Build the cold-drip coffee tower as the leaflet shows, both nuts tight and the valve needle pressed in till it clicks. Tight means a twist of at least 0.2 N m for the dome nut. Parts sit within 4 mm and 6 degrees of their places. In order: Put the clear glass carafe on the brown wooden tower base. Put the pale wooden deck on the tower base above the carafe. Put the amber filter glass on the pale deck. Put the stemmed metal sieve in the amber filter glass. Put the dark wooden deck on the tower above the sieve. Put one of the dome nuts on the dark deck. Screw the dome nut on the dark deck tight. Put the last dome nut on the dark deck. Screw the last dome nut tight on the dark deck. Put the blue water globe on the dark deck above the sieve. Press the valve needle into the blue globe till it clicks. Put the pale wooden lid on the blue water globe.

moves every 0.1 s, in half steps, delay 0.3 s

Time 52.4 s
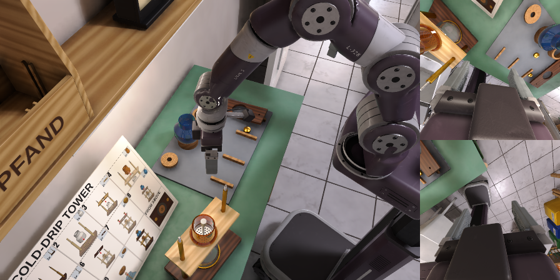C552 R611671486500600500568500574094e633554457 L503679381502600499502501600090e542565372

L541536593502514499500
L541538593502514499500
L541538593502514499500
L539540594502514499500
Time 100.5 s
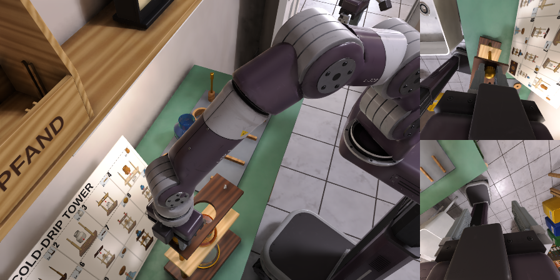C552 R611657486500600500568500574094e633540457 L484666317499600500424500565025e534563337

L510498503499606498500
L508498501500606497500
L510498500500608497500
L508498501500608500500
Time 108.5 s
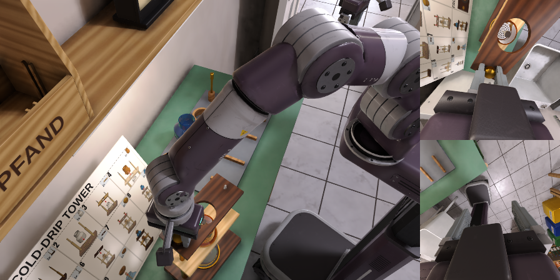C552 R611657486500600500568500574094e633540457 L485666318500600500596500470025e533563337

hold
hold
hold
hold
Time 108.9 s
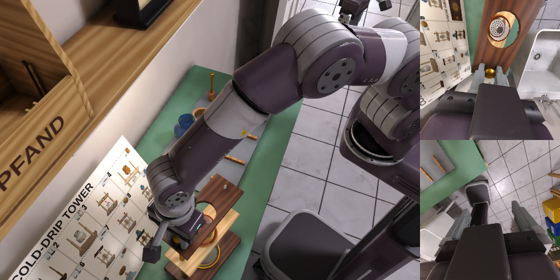C552 R611657486500600500568500574094e633540457 L485666318500600500587500450025e533563337

L503498500500502500500
L503498500500514500500
L503498500500528500500
L503498500500522500500
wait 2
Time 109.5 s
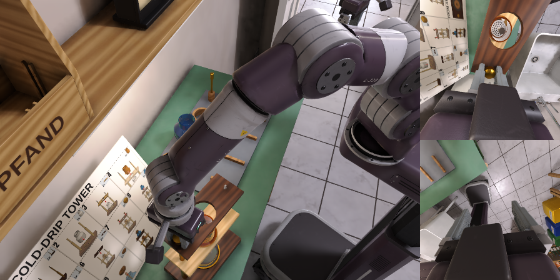C552 R611657486500600500568500574094e633540457 L485666318500600500587500450025e533563337

L501498502500514500500
L501498502500522500500
L501498502500516503500
hold
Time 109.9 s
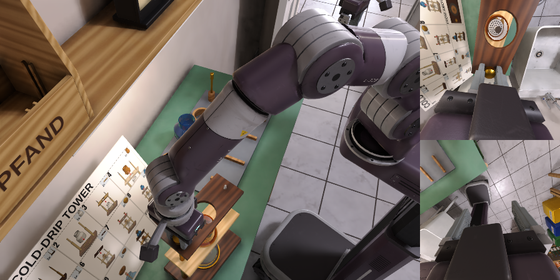C552 R611657486500600500568500574094e633540457 L485666318500600500582500442025e533563337

L500498500500502500500
hold
hold
L500498500500512500500
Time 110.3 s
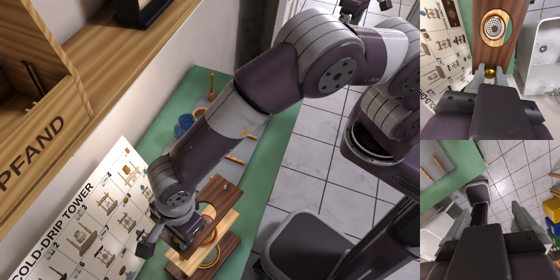C552 R611657486500600500568500574094e633540457 L485666318500600500575500434025e533563337

L500498500500520500500
L501498502500516500500
L501498502
hold
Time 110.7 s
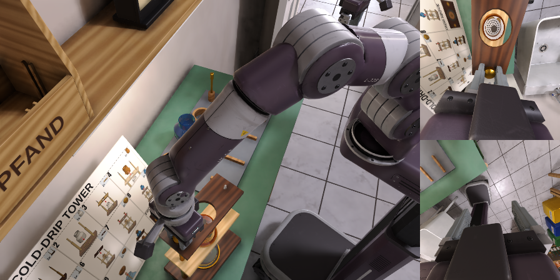C552 R611657486500600500568500574094e633540457 L485666318500600500573500432025e533563337

hold
hold
hold
L501498502500506500500
L501498502501516502500
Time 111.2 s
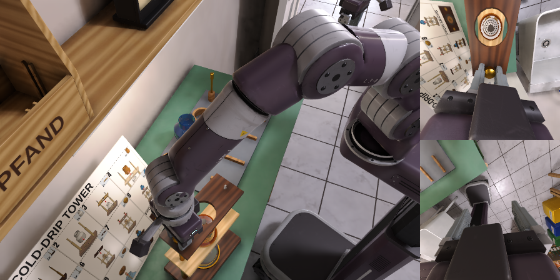C552 R611657486500600500568500574094e633540457 L485666317501600500568500427025e533563337

L501498502500518503500
L501498502498510501500
L501498502500504500500
hold
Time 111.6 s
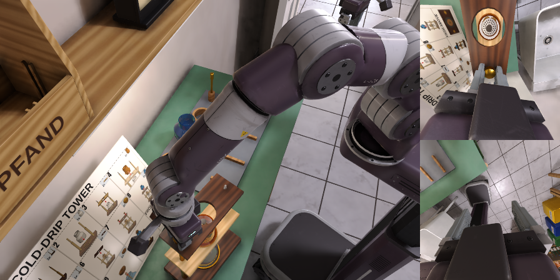C552 R611657486500600500568500574094e633540457 L485666317500600500564500423025e533563337

hold
L501498502500500500515
hold
hold
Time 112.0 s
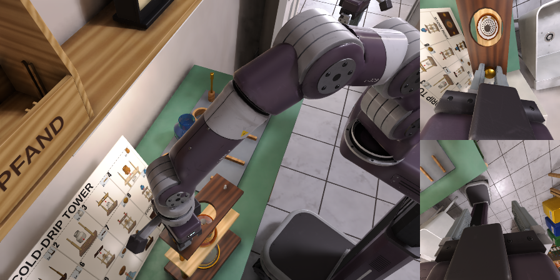C552 R611657486500600500568500574094e633540457 L485666317500600500560500420025e533563337

L503498500
L503486500
L504464502
L506456513
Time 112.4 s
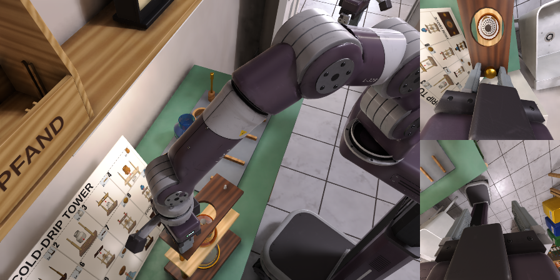C552 R611657486500600500568500574094e633540457 L485666318500600500560500420040e533563337

L505462532
L503478559
L502494586
L503502600501500502504
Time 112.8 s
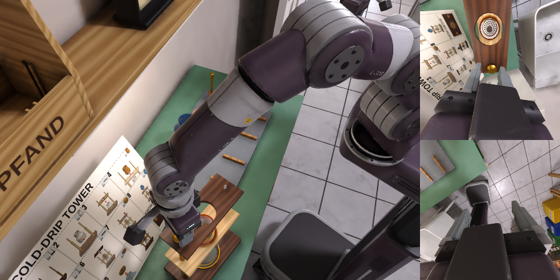C552 R611657486500600500568500574094e633540457 L485661319500600500560500420040e535560339

L504508602
L507514602
L510520602502500499500
L513530600
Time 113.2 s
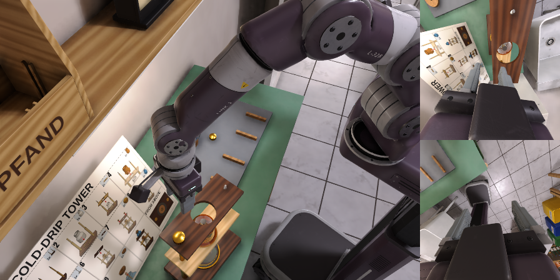C552 R611657486500600500568500574094e633540457 L485659339499600499560500420044e537556348

L519538595
L523546589
L527552586
L532554582
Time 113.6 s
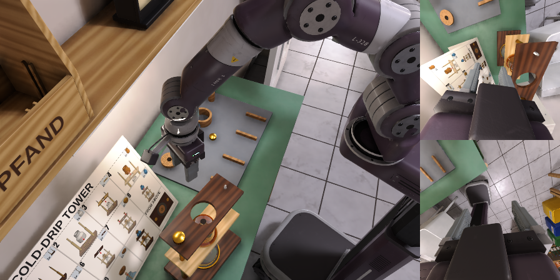C552 R611657486500600500568500574094e633540457 L486664358500600499560500420044e535557359

L534552581
L535552582
L535552585
L533554586
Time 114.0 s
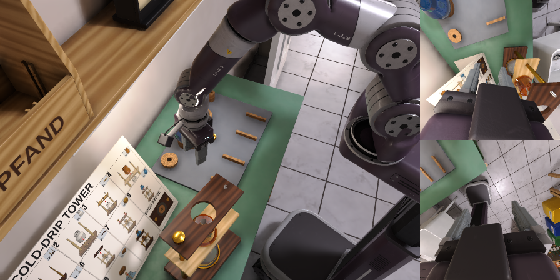C552 R611657486500600500568500574094e633540457 L492676380500600499560499420044e533562370

L530556586503502500500
L530556586
L529554584
L528554583
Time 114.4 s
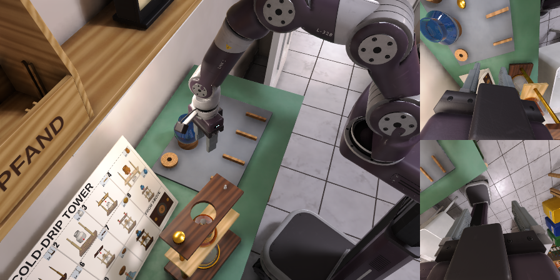C552 R611657486500600500568500574094e633540457 L499688398500600499560499420044e532570383

L523556584
L519560585
L511562581
L503564572
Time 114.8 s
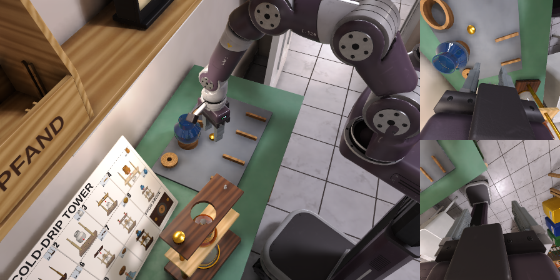C552 R611657486500600500568500574094e633540457 L504699415500600499560499420044e532581397

L496564559
L493558539
L494550518
L495536507
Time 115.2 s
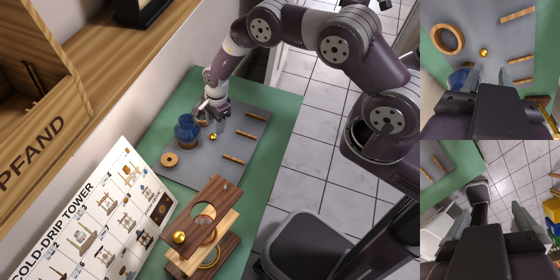C552 R611657486500600500568500574094e633540457 L506715434500600499560499420044e534597408

L497524500
L499514498
L502510499
hold
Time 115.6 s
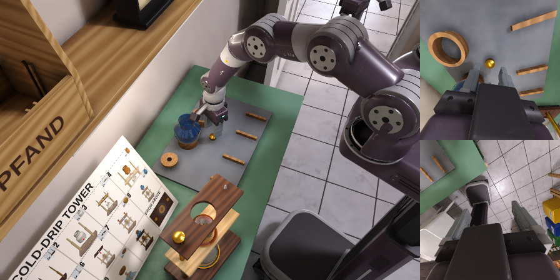C552 R611657486500600500568500574094e633540457 L505725438500600500560500420044e534609411

L502500499
hold
hold
hold
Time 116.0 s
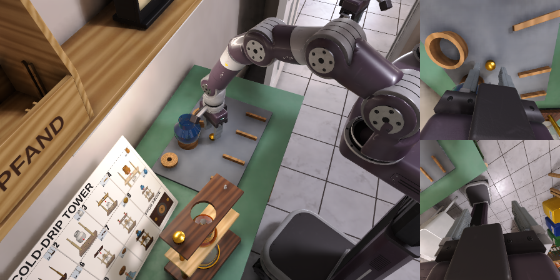C552 R611657486500600500568500574094e633540457 L505727438500600500560500420044e534612411

hold
L500500497
hold
hold
L500498497
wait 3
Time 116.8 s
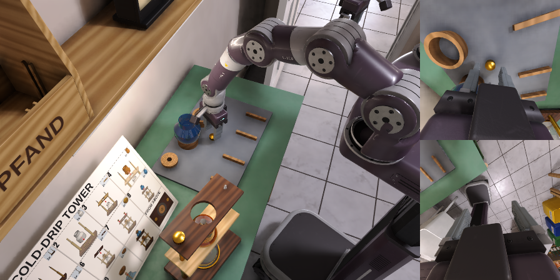C552 R611657486500600500568500574094e633540457 L504727438500600500560500420044e534612411

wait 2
L503512500
L504524499
L503524498
L502518499
L502514499
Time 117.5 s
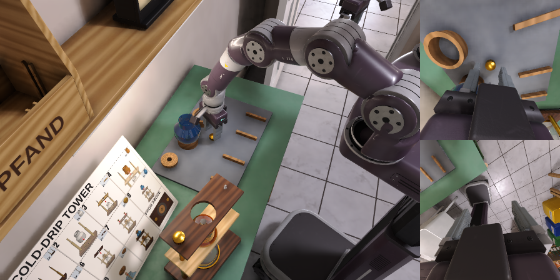C552 R611657486500600500568500574094e633540457 L504728438500600500560500420044e534613411

L502510499
hold
L502500499
L502498499498500501472
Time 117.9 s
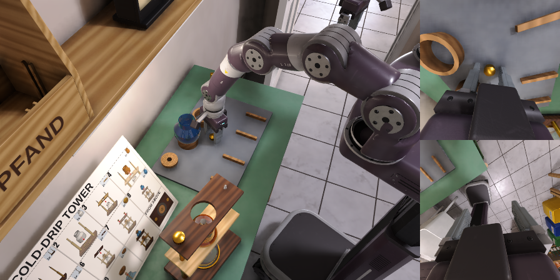C552 R611657486500600500568500574094e633540457 L505733438500600500560500420044e534618411

hold
hold
hold
hold
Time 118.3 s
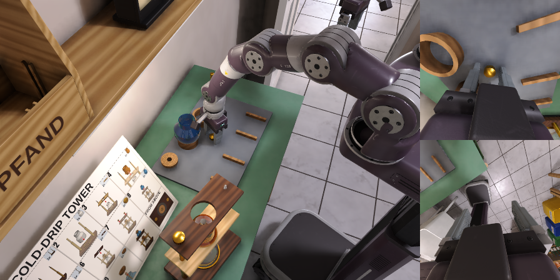C552 R611657486500600500568500574094e633540457 L505734438500600500560500420044e534619411

hold
L502472499502498499500
L506444498502494499500
L513424487500482500500
L518414475500470500500
L518416458499466498500
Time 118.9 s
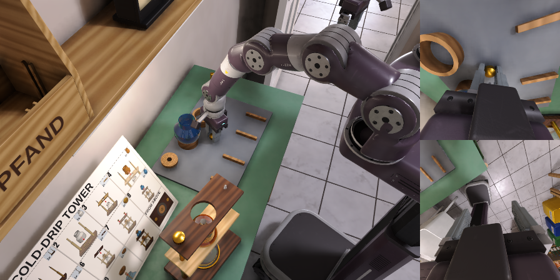C552 R611657486500600500568500574094e633540457 L505732438500600500560500420025e534616411

L516424443498464497500
L511432437499464496500
L507436435498464497500
L507436438498464497500
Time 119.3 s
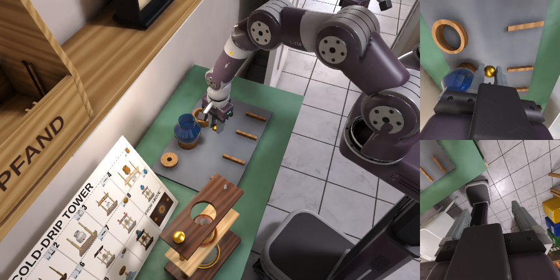C552 R611657486500600500568500574094e633540457 L508714433499600501574501433025e535597409

L506434444499464498500
L505436445499464498500
L505438445497466500500
L504444441497466500500
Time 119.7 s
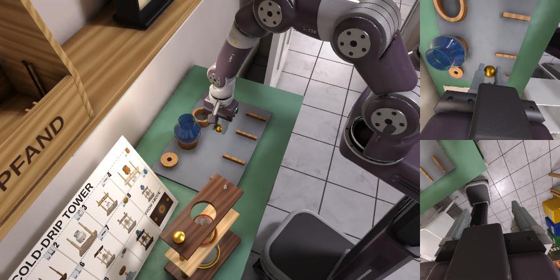C552 R611657486500600500568500574094e633540457 L509700420500600501590500456025e535581400

L503450433499464498500
L504454431499462498500
L504454431499464498500
L502454429500464500500
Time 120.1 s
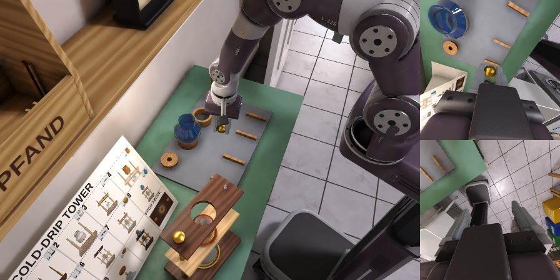C552 R611657486500600500568500574094e633540457 L510687408500600500598500481025e538568391

L504456428498464501500
L502456429497464500500
L500454429497464500500
L498454427498464501500
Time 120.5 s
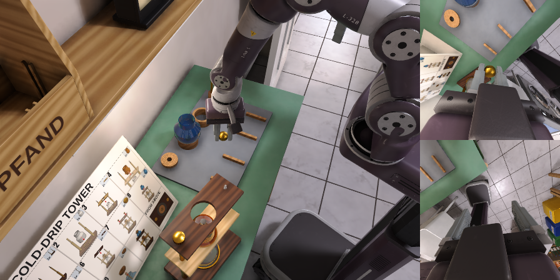C552 R611657486500600500568500574094e633540457 L510677393500600501600500509025e541558379

L500456423500464500500
L500454420499464498500
L502452419499464498500
L500458423497468500500
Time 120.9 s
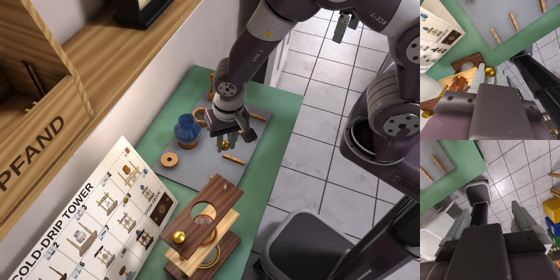C552 R611657486500600500568500574094e633540457 L510668378499600501594501535025e547551369

L498466427497472500500
L500476439499478498500
L500484452499482498500
L501492469497488500500
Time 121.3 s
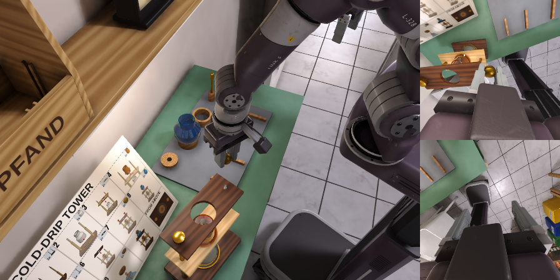C552 R611657486500600500568500574094e633540457 L510658361499600501581500558025e553545360

L501498482
L503504490498498501500
L502506496500498500500
hold
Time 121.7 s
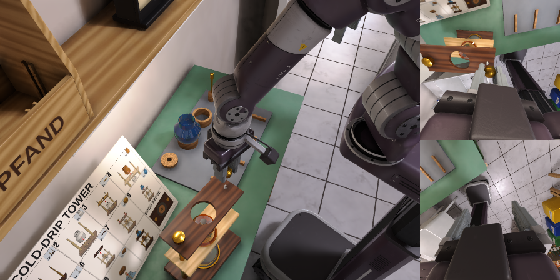C552 R611657486500600500568500574094e633540457 L510655350500600501573500569025e554544355

L503500500
hold
L503498500
hold
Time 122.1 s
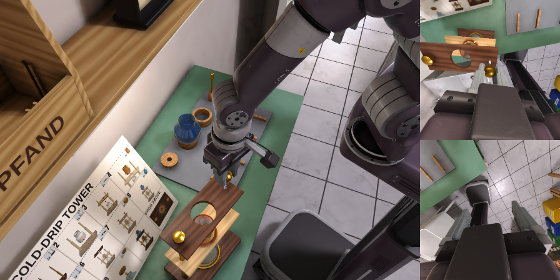C552 R611657486500600500568500574094e633540457 L510656349500600500572500570025e553545355

hold
hold
L503498500
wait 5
L502506499
L503516498
L503524498
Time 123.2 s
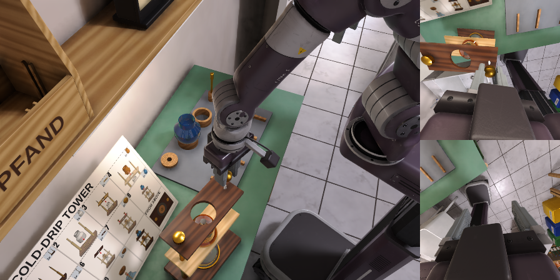C552 R611657486500600500568500574094e633540457 L510656349500600500572500570025e553545355

L502526499
L502522499
L502518499
L503514498
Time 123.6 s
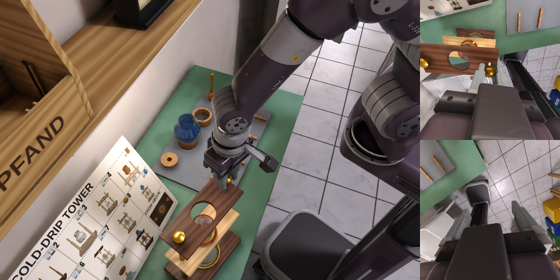C552 R611657486500600500568500574094e633540457 L510660349500600500572500570025e551546354

L503510500
L503504500
hold
hold
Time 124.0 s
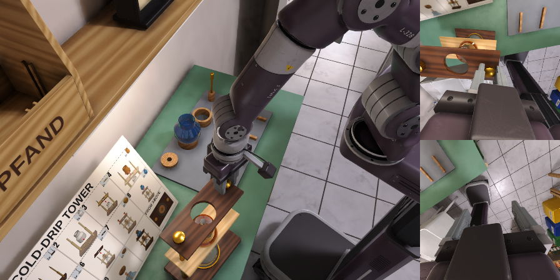C552 R611657486500600500568500574094e633540457 L510665348500600500572500570025e548549354

L503500500500542500500
L501500502500584500500
L503500500500598500500
L503500500501602502500
L503500500500600500500
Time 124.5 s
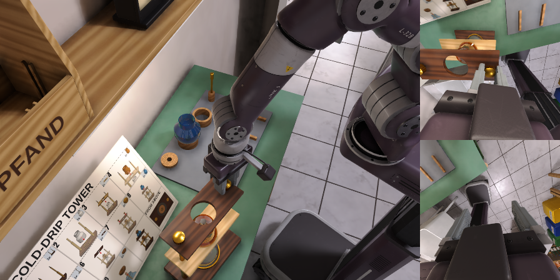C552 R611657486500600500568500574094e633540457 L510665348500600500580500560025e548549354

L502500499500600500500
L502500499500600500500
L503500500500600500500
L502500499500600500500
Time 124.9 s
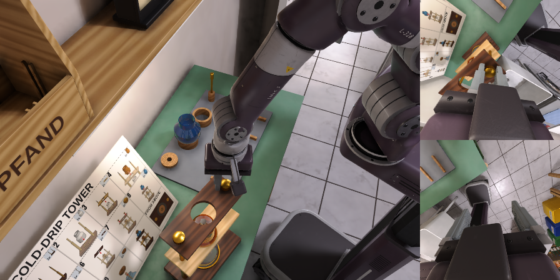C552 R611657486500600500568500574094e633540457 L510665348500600500599500488025e548549354

L502500499500592500500
L502500499501556502500
L503500500501520502500
hold
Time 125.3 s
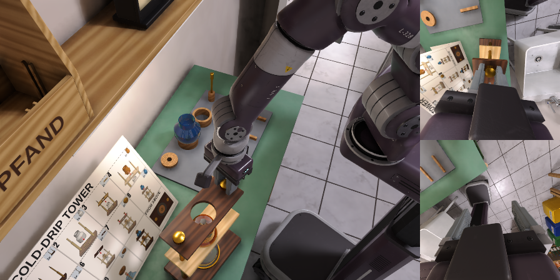C552 R611657486500600500568500574094e633540457 L510665348501600500562500422025e547549354

L503500500500500500500
hold
hold
L503500500500454500515
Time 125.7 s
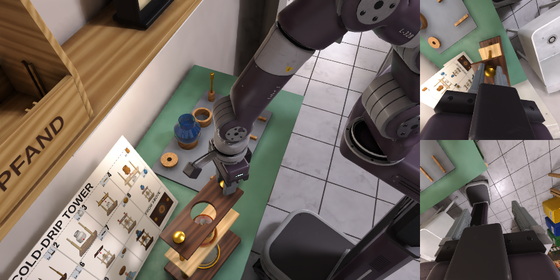C552 R611657486500600500568500574094e633540457 L510665348500600500540500408025e548549354

L503500500500408500510
L502500499500392500500
L502500499500392500500
L502500499500394500500
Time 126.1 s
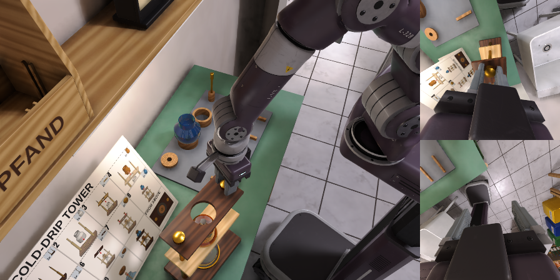C552 R611657486500600500568500574094e633540457 L510665348500600500561500421040e548549354

L502498499500392500500
L502498499500392500500
L502498499500394500500
L503498500500394500500
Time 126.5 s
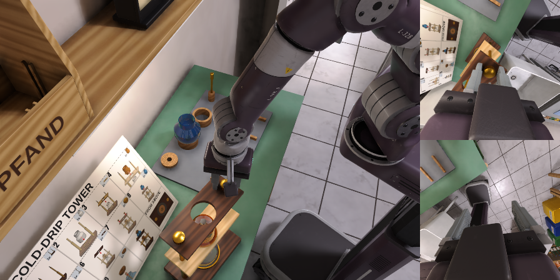C552 R611657486500600500568500574094e633540457 L510665348500600501598500481035e547549354

L503498500500394500500
L503498500500394500500
L503500500500394500500
L500498500500392500500
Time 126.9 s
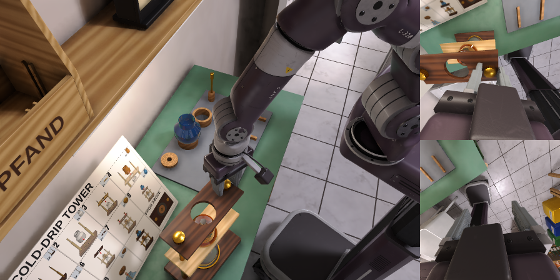C552 R611657486500600500568500574094e633540457 L510665348499600500574500567035e547549354

L501498502500394500500
L503498500500394500500
L503498500500394500500
L502498499500392500500
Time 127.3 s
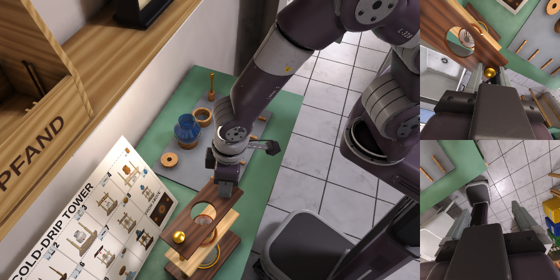C552 R611657486500600500568500574094e633540457 L510665348500600500501500600035e547549354

L503498498501394502500
L504498499501392502500
L503498500500392500500
L503498500500394500500
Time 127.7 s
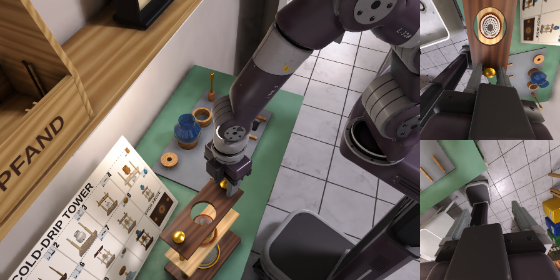C552 R611657486500600500568500574094e633540457 L510665348500600499428501569035e547549354

L503498500500394500500
L503498500500394500500
L502498499500394500500
L502498499500394500500
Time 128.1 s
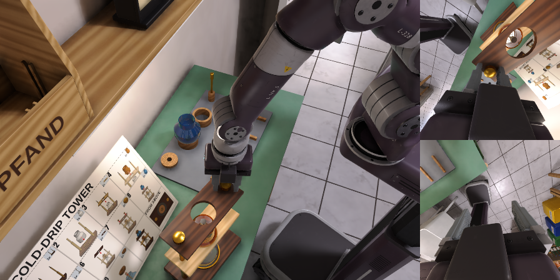C552 R611657486500600500568500574094e633540457 L510665348500600500400500494035e547549354

L503498500500392500500
L503498500498392501500
L503498500498400501500
L503498500500438500500
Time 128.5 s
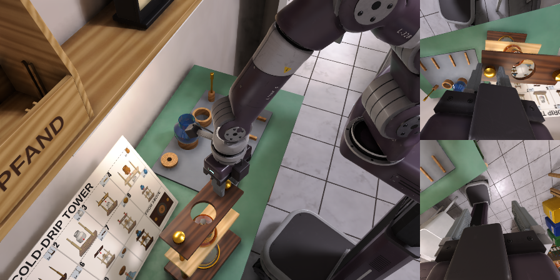C552 R611657486500600500568500574094e633540457 L510665348501600500429501430035e547549354

hold
hold
hold
L502498499500546500481
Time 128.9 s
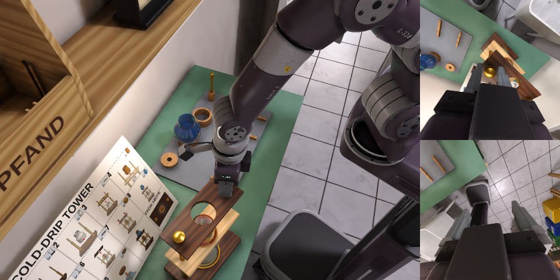C552 R611657486500600500568500574094e633540457 L510665348501600500490500401035e547549354

L502498499500592500500
L503500500500606500500
L503500500500606500500
L503500500500608500500
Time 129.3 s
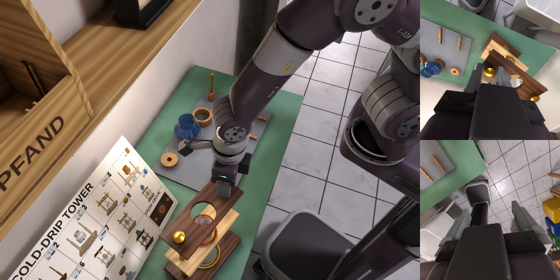C552 R611657486500600500568500574094e633540457 L510665348501600500466500406025e547549354

L503500500500608500500
L503500500500606500500
L501500502500608500500
L501500502500608500500
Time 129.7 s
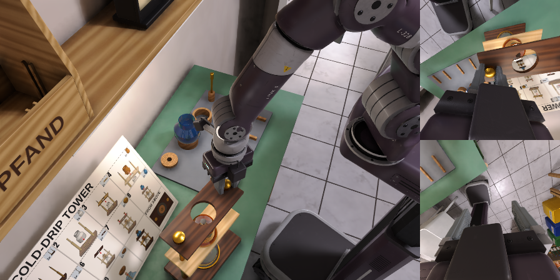C552 R611657486500600500568500574094e633540457 L510665348501600499408500461025e547549354

L501500502500608500500
L501500502500608500500
L501500502502606499500
L503500500500606500500
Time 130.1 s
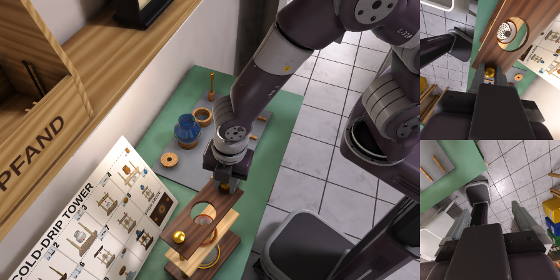C552 R611657486500600500568500574094e633540457 L510665348500600499409500541025e547549354

L503500500500606500500
L503500500500608500500
L503500500500608500500
L503500500500608500500
